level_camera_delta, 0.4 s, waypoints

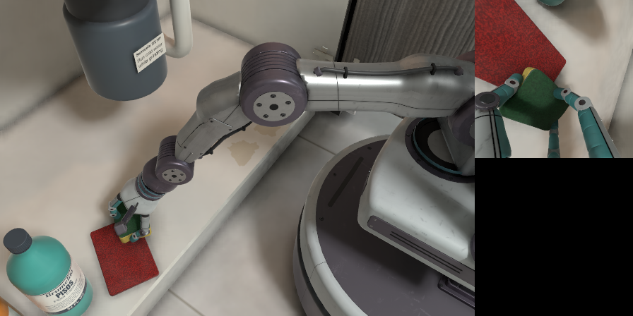R -233 742 430, -58 81 1, -53 -38 76, 63, tips 0 -53 123, 6 3 124, -48 27 123. Camera 789, 0 79 62, 100 -1 0

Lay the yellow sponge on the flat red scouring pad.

R500487481500496500485t500502500i500500500m504498501
